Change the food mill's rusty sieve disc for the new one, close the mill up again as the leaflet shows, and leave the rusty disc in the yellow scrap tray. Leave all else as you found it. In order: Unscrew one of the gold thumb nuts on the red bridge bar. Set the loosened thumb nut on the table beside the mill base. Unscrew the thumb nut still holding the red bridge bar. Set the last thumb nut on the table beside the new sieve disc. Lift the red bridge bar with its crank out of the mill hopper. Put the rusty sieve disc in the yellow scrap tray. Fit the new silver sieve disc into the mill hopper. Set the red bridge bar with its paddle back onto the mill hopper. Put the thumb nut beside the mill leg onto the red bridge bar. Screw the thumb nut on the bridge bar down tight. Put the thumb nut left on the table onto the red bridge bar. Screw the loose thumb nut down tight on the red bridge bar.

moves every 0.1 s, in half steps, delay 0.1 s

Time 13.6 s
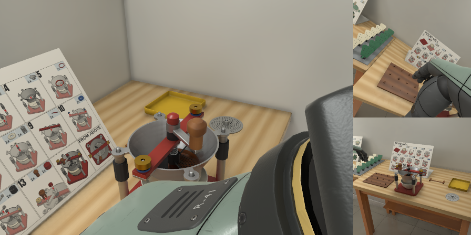C531 R496561272501600500420501560115t519487648i527625649m505626650r484626645e583562277

hold
R500496500
R500486500e500486500
R500472500e501470502
R500460500e500460500
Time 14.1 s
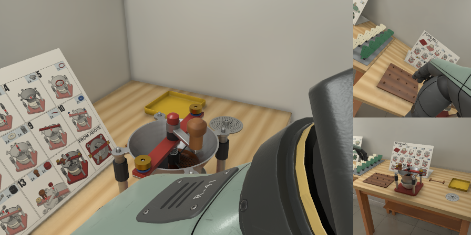C531 R496559272501600499420501560115t519487648i527625649m505626650r484626645e583561277

R501452502e496456498
R500448500e493456498
R500454500e496458498
R500460500e500460500
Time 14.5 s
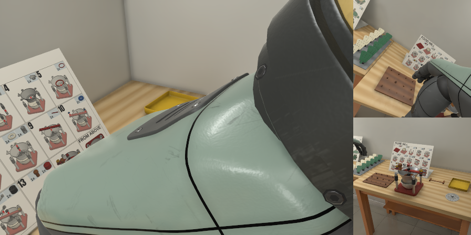C531 R496548272500600499420501560115t519487648i527625649m505626650r484626645e582551277

R500462500e503460500
R500460500e500460500
R501460502e500460500
R501460502e500460500
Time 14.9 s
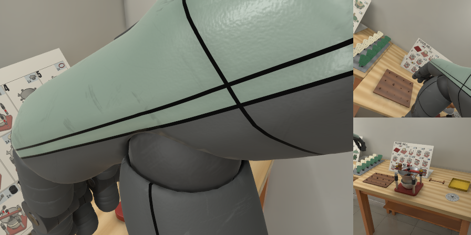C531 R496539272501600499420501560115t519487648i527625649m505626650r484626645e582542277

R500462500e501460502
R500462500e500460500
R500462500e503462500
R500470500e507464502
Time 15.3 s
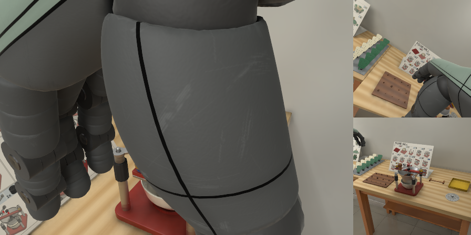C531 R496530272501600499420501560115t519487648i527625649m505626650r484626645e582533277

R500484500e507476502
hold
R500500500
hold
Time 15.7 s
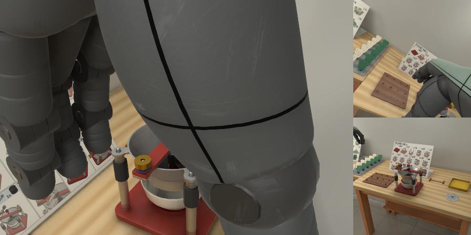C531 R496527272501600500420501560115t519487648i527625649m505626650r484626645e583528277

hold
hold
Ri499500500m500492500r500498500
Ri496500500m500469494r500477500
Ri494500499m501440472r501439484
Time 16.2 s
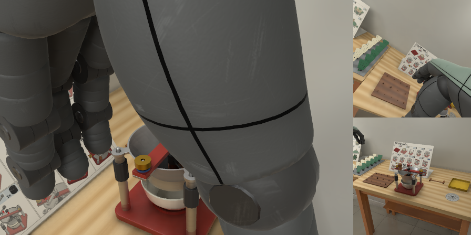C531 R496527272501600499420501560115t519487648i527625649m505620650r484624646e583528277

Ri494500499m502439447r502428449
Rm503463453r502452438
Rr502484454
Rm501497492r501499486
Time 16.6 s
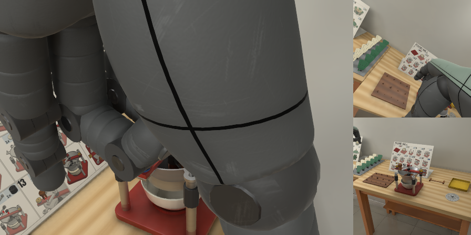C531 R496527272501600500420501560083t519487647i520625648m508554598r486548590e583528277

Rm500499494r501500495
hold
hold
hold
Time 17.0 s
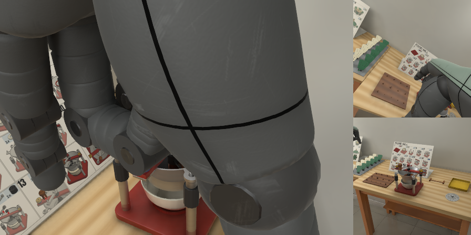C531 R496527272501600499420501560082t519487647i520625648m508552590r487548580e583528277

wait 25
R498510523500514500500t500501500i499496501
R495524546500528500500t500504501i499489502
R494538569500544500500t500507501i500487502
R492544586500554500500t500509501i500487501
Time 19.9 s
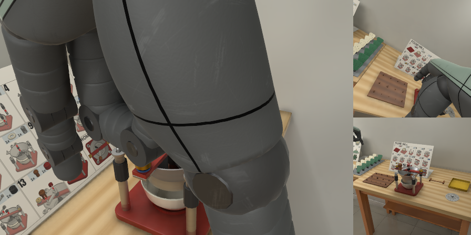C531 R496530277501600499427501568078t520489648i519620649m508552590r487548580e583528278

R491550597500556500500t500510500i500489500
R493554602500554500500t500511500i500489500
R490554601502556499500t500511500i500490500
R486550600503560500500t500511500i500490500
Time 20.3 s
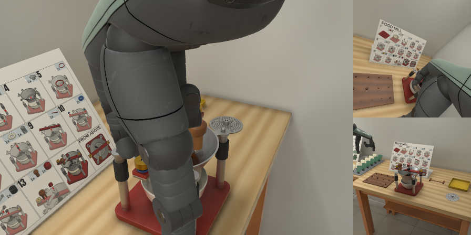C531 R494541297500600498461502592058t520501649i519604650m508552590r487548580e582528284

R486550600501556502500t500511500i500489500
R488554600501552502500t500511500i500490500
R490552601503556500500t500511500i500495500
R490548599502558499500t500505500
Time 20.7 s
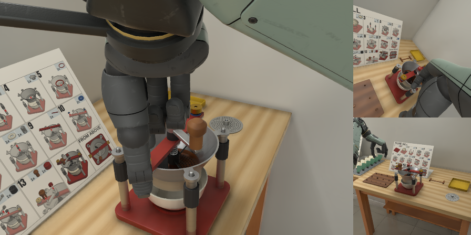C531 R491553320500600498503502600038t520515649i519591650m508552590r487548580e575525291

R490542583500556500500t500509499i501488498m500500498r500500498
R491534569501552502500t500499500i500498500m500501500r500500499
R493528559501548502500t500501500
R494522548500542500500t500505500i500498500m500500501
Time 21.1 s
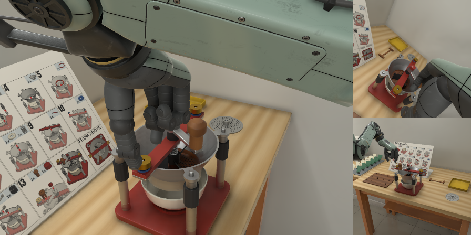C531 R488563339500600499545501589025t520523648i520583649m508552589r487548579e563516300

R497514537500534500500t500503500i500502500r500500501
R499506520501520502500
hold
hold
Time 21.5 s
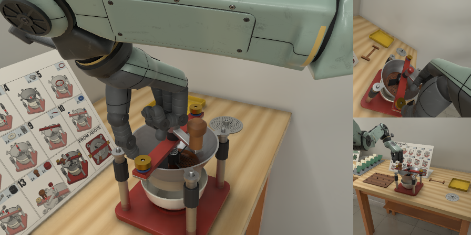C531 R487566347499600499566501575025t520525649i520586650m508552590r487548580e555507305

hold
R492512497500494500500t500502500i500498500
R483524496502488499500t500501500
R487528498502480499500t501512498i501488498m500500498r500500498
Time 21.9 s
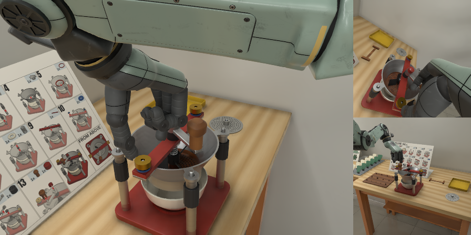C531 R487567346499600499565501576025t520525649i520587650m508552590r487548580e555507305

R496528498500472500500t500501500i500499500m500501500r499500500
R502526499498472501500t499501500i499499500m500500501
R504518499500478500500t500513497i501487497m500500499r500500499
R503510500501488502500t500499500i499500500m500500501r501500500
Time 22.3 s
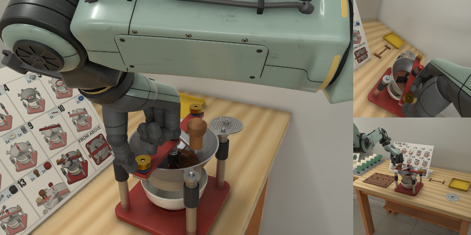C531 R485574346500600499550501586019t520530648i520583650m508553589r486548579e558511304

Rt501505499i501495499m500500499
Rt500494502i499507502m500500501r500500501
Rt499496501i499504501
Rt500499501i500501501
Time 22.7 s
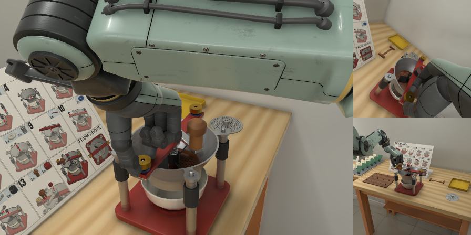C531 R485575346500600500546501589013t520533648i521579649m508552589r487548579e560513303

Rt500509498i501491498m500500498r500500498
Rt500502500i500498500m499500500r500500501
R499500498t500503500i500497500m500500501r500500501
R499500498500498500500m500500501r500500501
